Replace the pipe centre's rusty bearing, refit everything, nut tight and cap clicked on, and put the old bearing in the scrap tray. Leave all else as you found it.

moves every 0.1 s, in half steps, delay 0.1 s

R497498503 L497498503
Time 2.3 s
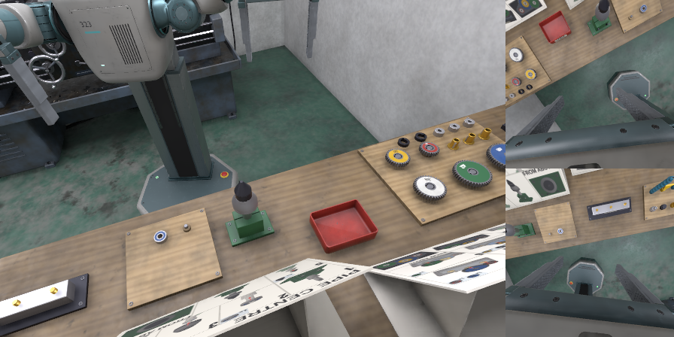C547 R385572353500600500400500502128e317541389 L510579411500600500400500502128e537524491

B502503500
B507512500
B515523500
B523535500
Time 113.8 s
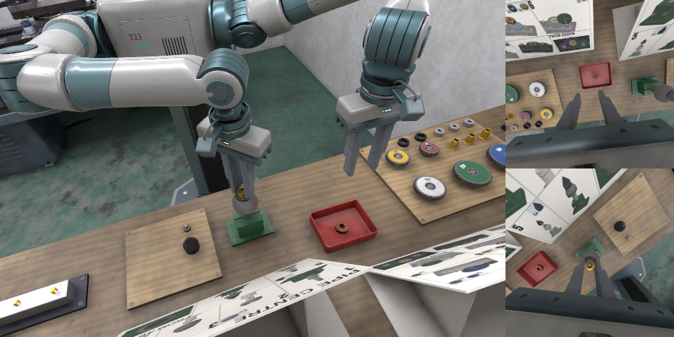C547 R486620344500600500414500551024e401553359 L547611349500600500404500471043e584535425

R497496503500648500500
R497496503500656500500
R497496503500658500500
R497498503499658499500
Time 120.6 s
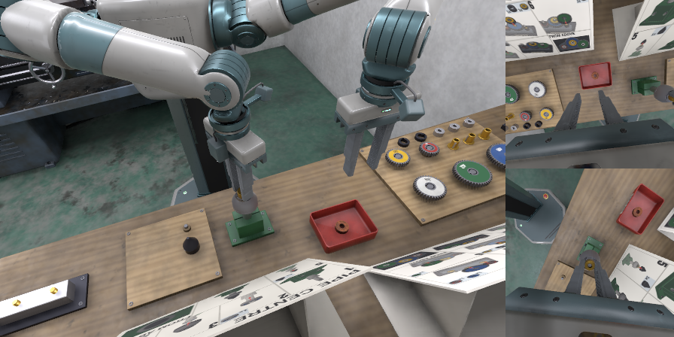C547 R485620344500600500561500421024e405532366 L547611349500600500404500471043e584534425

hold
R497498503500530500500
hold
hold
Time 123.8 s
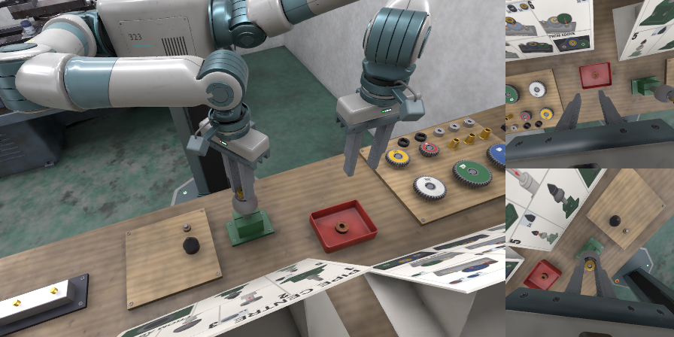C547 R486620344500600499429501570024e401552359 L547611349500600500404500471043e584535425

R496498504500646500500
R496498504501648499500
R497498503501648499500
R497498503500648500500
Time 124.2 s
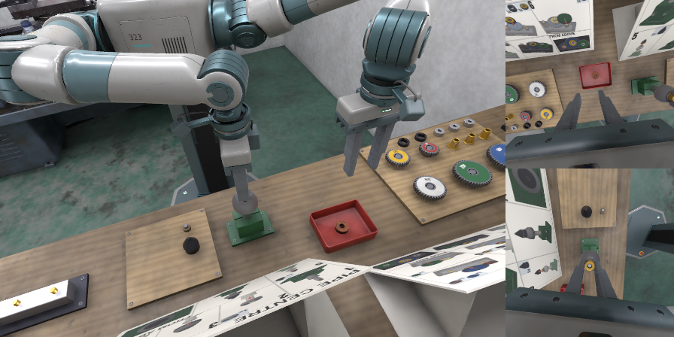C547 R485620344500600499486501599024e401549360 L547611349500600500404500471043e584535425

R497498503500648500500
R497498503500648500500
R497498503500648500500
R497498503500648500500
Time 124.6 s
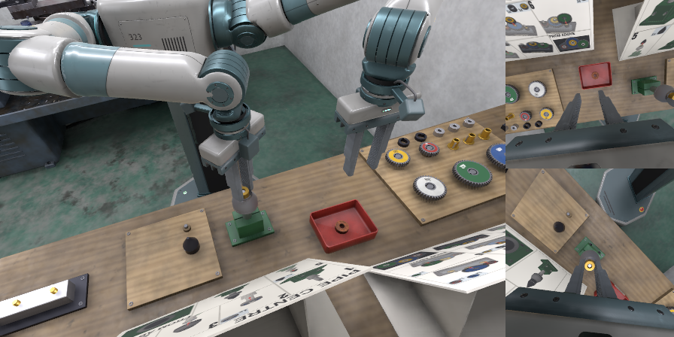C547 R485620344500600500567500574024e402546361 L547611349500600500404500471043e584535425

R497498503499648499500
R497498503499648499500
R497498503499648499500
R497498503500646497500
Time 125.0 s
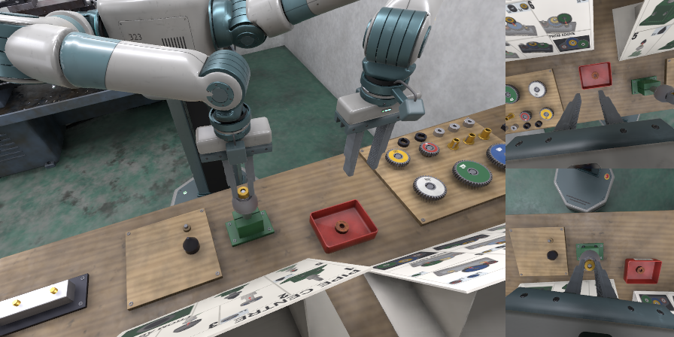C547 R486620344500600500600500505024e403541362 L547611349500600500404500471043e584535425

R497498503500646497500e513466518
R497498503499642499500
R497498503500622500500
R497498503500594500500
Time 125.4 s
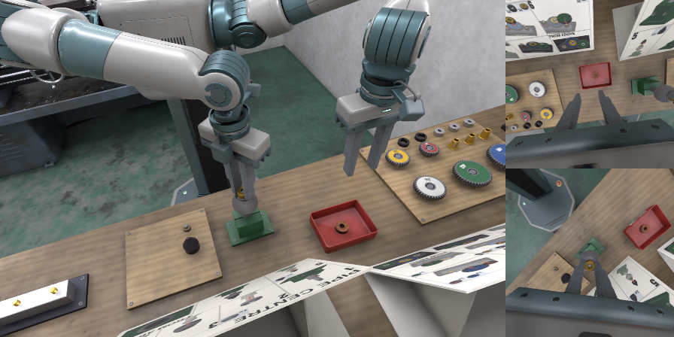C547 R486621344500600500576500435024e404536365 L547611349500600500404500471043e584535425

R496496501500558500500
hold
R496496504500514500500
hold
